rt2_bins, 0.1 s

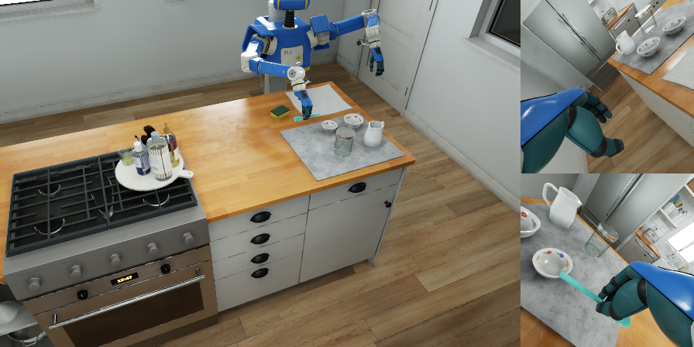R 763 -219 1013, 2 0 -100, 100 1 2, 4, tips 15 36 125, 21 54 126, 4 56 125. L 540 343 1054, 3 0 -100, -100 1 -3, 44, tips 15 -17 124, 21 -76 125, 4 -76 125. Base. Camera 2274 -1077 2147, -69 28 -67, 37 93 1

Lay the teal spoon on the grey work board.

0 132 123 115 128 128 128 255 128 128 128 128 128 128 128 128 128 128 128 128 128 128 128 139 128 128 128 128 128 128 128 128 128 128 128 128
